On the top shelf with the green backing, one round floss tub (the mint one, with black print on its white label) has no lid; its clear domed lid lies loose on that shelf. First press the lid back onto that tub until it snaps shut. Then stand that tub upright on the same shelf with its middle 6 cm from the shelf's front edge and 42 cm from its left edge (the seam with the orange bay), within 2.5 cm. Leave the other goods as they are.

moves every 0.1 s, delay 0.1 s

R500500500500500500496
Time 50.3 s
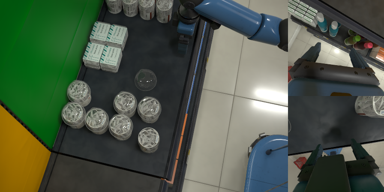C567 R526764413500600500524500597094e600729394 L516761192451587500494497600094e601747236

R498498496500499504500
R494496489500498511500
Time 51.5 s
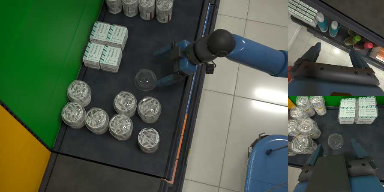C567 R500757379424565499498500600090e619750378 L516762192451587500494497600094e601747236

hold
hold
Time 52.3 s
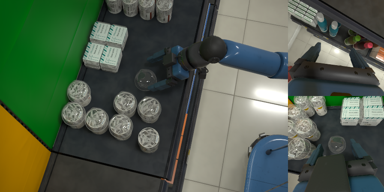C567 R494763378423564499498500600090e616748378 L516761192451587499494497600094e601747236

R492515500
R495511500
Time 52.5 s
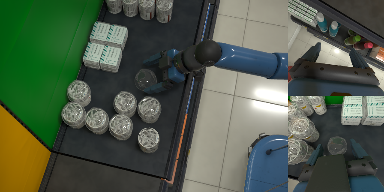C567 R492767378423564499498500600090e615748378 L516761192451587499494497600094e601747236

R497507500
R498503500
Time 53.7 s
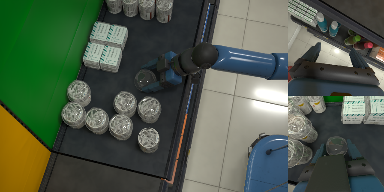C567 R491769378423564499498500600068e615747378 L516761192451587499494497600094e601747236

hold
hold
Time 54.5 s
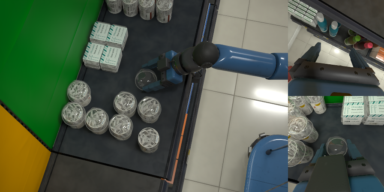C567 R492764378423564499498500600068e615747378 L516761192451587499494497600094e601747236

R511459493
R510457483
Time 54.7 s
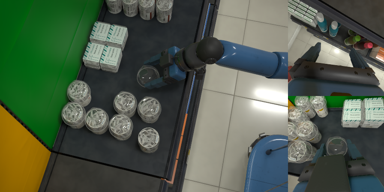C567 R495756377423564498498500600068e615747377 L516761192451587499494497600094e601747236

R507461472
R503471462
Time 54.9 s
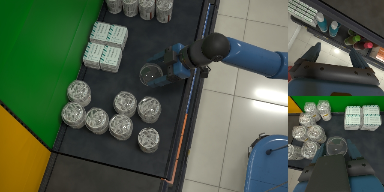C567 R497747371423564498498500600068e613746374 L516761192451587499494497600094e601747236

R499480454
R497488450
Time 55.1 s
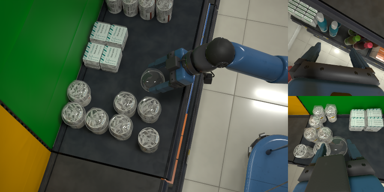C567 R497742361423564499498500600068e611744370 L516761192451587499494497600094e601747236

R496494450
R495499450
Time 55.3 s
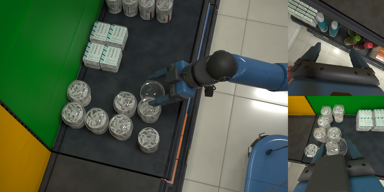C567 R497741350423564499498500600068e610742364 L516761192451587499494497600094e601747236

R494501451
R494503454
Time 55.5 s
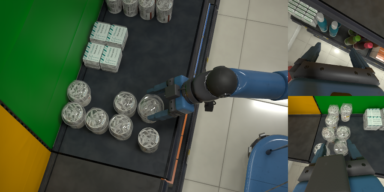C567 R495741339423564499498499600068e609740359 L516761192451587499494497600094e601747236

R495506459
R497508470
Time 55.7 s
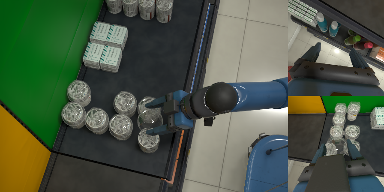C567 R495743329423564499498499600068e608738354 L516761192451587499494497600094e601747236

R498508482499500500500
R499505492
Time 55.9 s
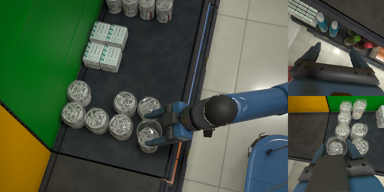C567 R494745325423564499498500600068e608737352 L516762192451587500494497600094e601747236

hold
hold
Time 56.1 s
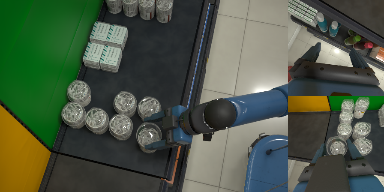C567 R494745324423564498498500600068e608737352 L516761192451587500494497600094e601747236

hold
R500505500
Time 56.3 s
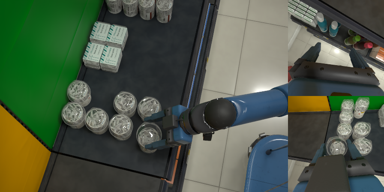C567 R494745324423564498498500600068e608737352 L516761192451587499494497600094e601747236

R499511500
R499515500
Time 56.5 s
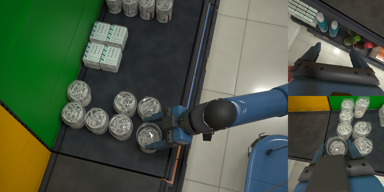C567 R494747324423564498498500600068e609737352 L516761192451587500494497600094e601747236

R500516501
R500514501
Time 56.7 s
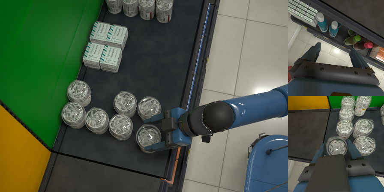C567 R494751324423564498498500600068e610738352 L516761192451587500494497600094e601747236

R501513501
R501512500
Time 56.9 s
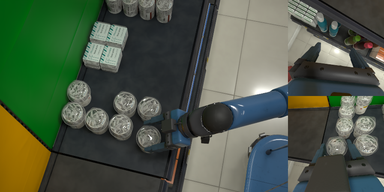C567 R494754324423564498498500600068e610739353 L516761192451587499494497600094e601747236

R500511500
R500510500
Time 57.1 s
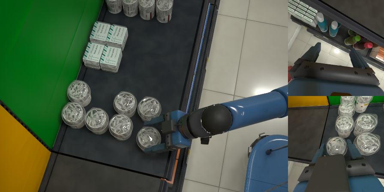C567 R494755325423564498498500600068e611739353 L516761192451587499494497600094e601747236

R500513500
R500514500
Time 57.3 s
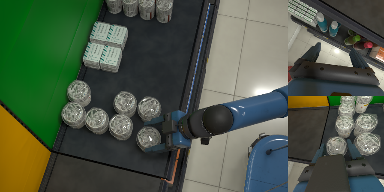C567 R494756325422563498498500600068e611740353 L517761192451587499494497600094e601747236

R500512500
R500508500
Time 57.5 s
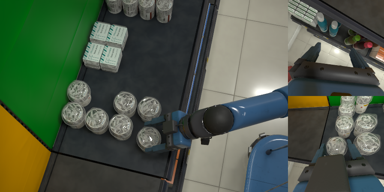C567 R494756325422562498498500600068e611740353 L517761192451587499494497600094e601747236

R500502500
R500496500
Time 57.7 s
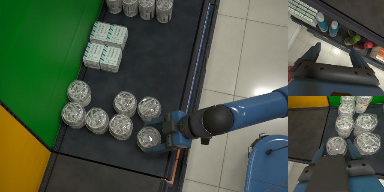C567 R494756325423563499498500600068e611740353 L516761192451587500494497600094e601747236

R500490500
R500485500
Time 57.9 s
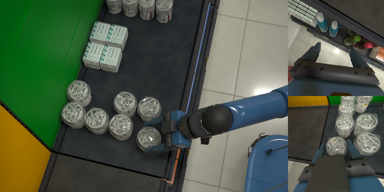C567 R494754324424564498498500600068e610739353 L516762192451587500494497600094e601747236

R501486500
R501492500
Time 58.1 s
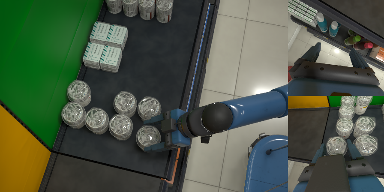C567 R494751324423564498498500600068e610738353 L516761192451587499494497600094e601747236

hold
hold
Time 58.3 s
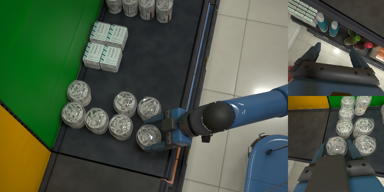C567 R494750324423564498498500600068e610738352 L516761192451587499494497600094e601747236

hold
R503489500
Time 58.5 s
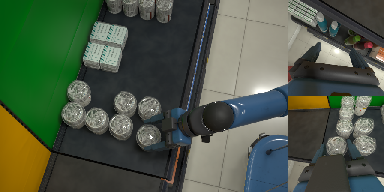C567 R494751324423564498498500600068e610738352 L516761192451587499494497600094e601747236

R507477501
R511465505
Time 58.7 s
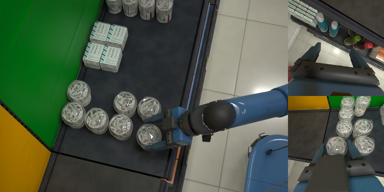C567 R495746325423564498498500600068e609738352 L516762192451587500494497600094e601747236

R515458511
R517461524
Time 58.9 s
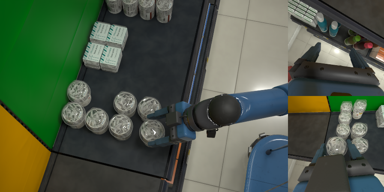C567 R498737327423564498498500600068e609737353 L516761192451587500494497600094e601747236

R518470537
R517483545
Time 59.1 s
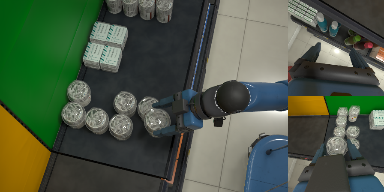C567 R502730335423564498498500600068e609739356 L516761192451587500494497600094e601747236

R515494551
R514502553
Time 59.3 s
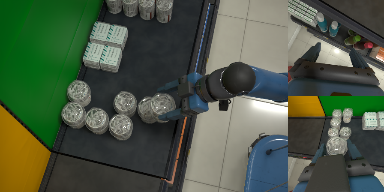C567 R505728346423564498498500600068e610741361 L516761192451587500494497600094e601747236

R513506552
R513510551
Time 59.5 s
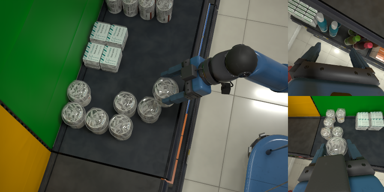C567 R507730357423564498498500600068e612744367 L516761192451587500494497600094e601747236

R512513550
R512516549
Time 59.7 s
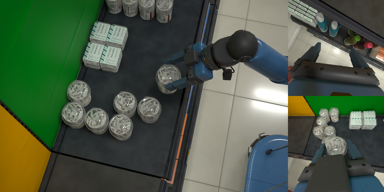C567 R510732369423564498498500600068e615747373 L516761192451587500494497600094e601747236

R511519549
R510521548
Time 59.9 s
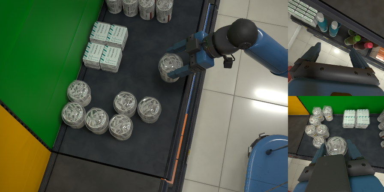C567 R512737379423564498498500600068e618750378 L516761192451587500494497600094e601747236

R510523546
R509524541
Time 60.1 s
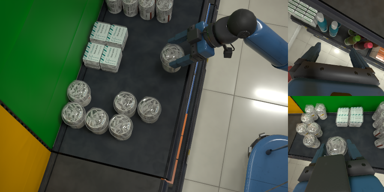C567 R513742390423564498498500600068e622752383 L516761192451587500494497600094e601747236

R508524534
R506523525
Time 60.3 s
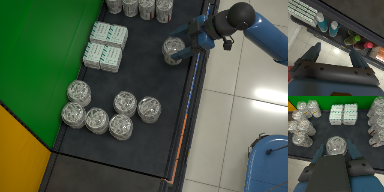C567 R515747398423564498498500600068e625754386 L516761192451587500494497600094e601747236

R504522517
R502517509
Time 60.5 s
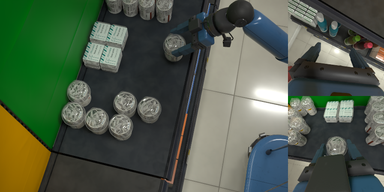C567 R515752402423564498498500600068e627755387 L516761192451587499494497600094e601747236

R502512503
R501506501
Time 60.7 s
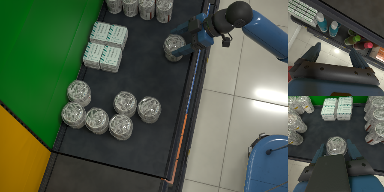C567 R516755403423564498498500600068e629756387 L516761192451587499494497600094e601747236

hold
hold
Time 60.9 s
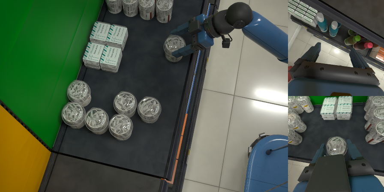C567 R516756403423564498498500600068e629756387 L516761192451587500494497600094e601747236

hold
R500501500500500500526
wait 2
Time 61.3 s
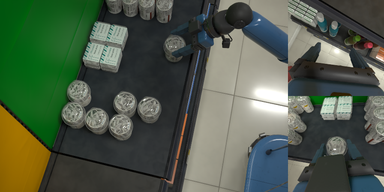C567 R516756403423564498498500600068e629756387 L516761192451587500494497600094e601747236

hold
hold
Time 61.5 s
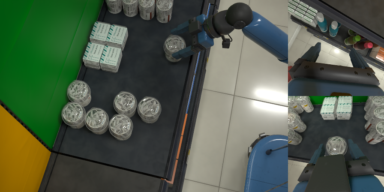C567 R516756403423564498498500600092e629756387 L516761192451587500494497600094e601747236

hold
R502498500
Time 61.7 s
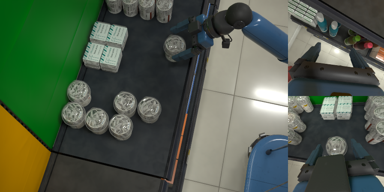C567 R516756403423564498498500600094e629756387 L516761192451587500494497600094e601747236

R509493500500500499500
R519487500500500498500
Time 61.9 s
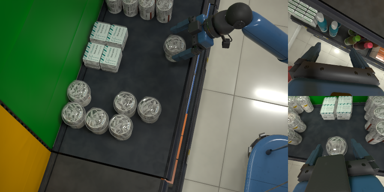C567 R516755403423564498498500600094e630756387 L516761192451587499494497600094e601747236

R529479499500500498500
R536474499500500497500
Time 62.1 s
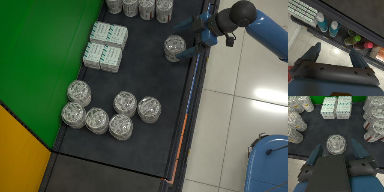C567 R521752403424565498498500600094e631757387 L516761192451587499494497600094e601747236

R534476500500500497500
R526482500500500498500
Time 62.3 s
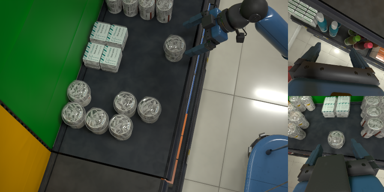C567 R529746403426567499498500600094e633758388 L516761192451587500494497600094e601747236

R514490499
hold
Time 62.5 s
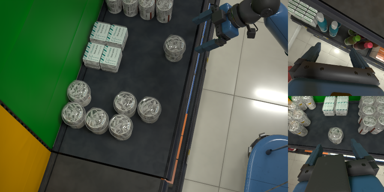C567 R535743403426568499498500600094e633758388 L516761192451587500494497600094e601747236

hold
hold
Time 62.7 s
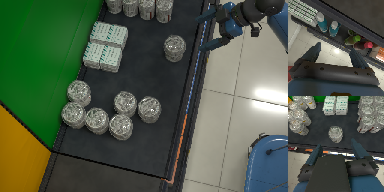C567 R535742403426568499498500600094e633758388 L516761192451587499494497600094e601747236

hold
hold
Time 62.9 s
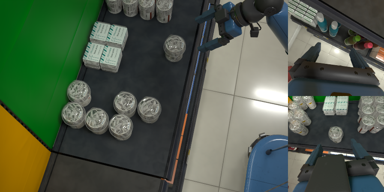C567 R535743403426568499498500600094e633758388 L516761192451587499494497600094e601747236

hold
hold
